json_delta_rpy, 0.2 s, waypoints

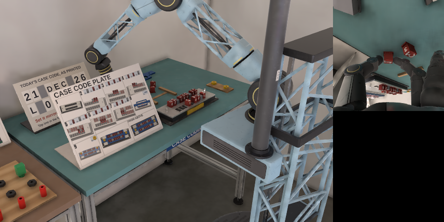R 698 218 34, -24 -29 -93, 77 -63 0, 26, tips 0 -27 175, 30 120 161, 0 22 177, -30 123 158. Base. Camera -608 1047 830, 67 -56 -48, -64 -77 0

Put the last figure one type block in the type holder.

{"arm": {"position": {"x": 0.0, "y": 0.1, "z": 0.0}, "grip": 0.14, "thumb": {"thumb_x": 0.0, "thumb_y": 3.5, "thumb_z": 1.1}, "index": {"index_x": 0.0, "index_y": 5.5, "index_z": -4.3}, "middle": {"middle_x": 0.0, "middle_y": -2.4, "middle_z": 1.1}, "ring": {"ring_x": 0.0, "ring_y": 1.4, "ring_z": -1.2}}, "base": {"forward": 0.1, "left": -0.1, "turn_left": 0.0}}
